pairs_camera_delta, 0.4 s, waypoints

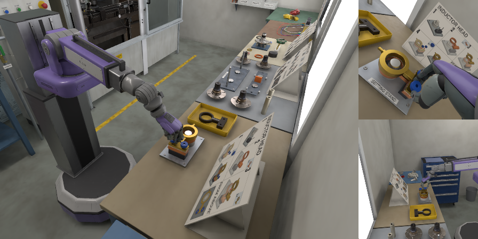R -26 80 922, -6 77 63, 92 29 -28, 22, tips 14 29 121, 24 66 123, 6 66 122, -8 28 65, -17 31 57. Camera 1594, 4 -78 -62

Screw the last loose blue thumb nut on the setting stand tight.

position x=+1 y=+0 z=+0 rotation rx=-3.0 ry=+40.9 rz=+32.9 grip=-15 thumb thumb_x=+2 thumb_y=+16 thumb_z=-6 index index_x=-1 index_y=-8 index_z=-2 middle middle_x=-1 middle_y=-8 middle_z=-3 ring ring_x=+0 ring_y=+0 ring_z=-1 little little_x=+1 little_y=+0 little_z=+1
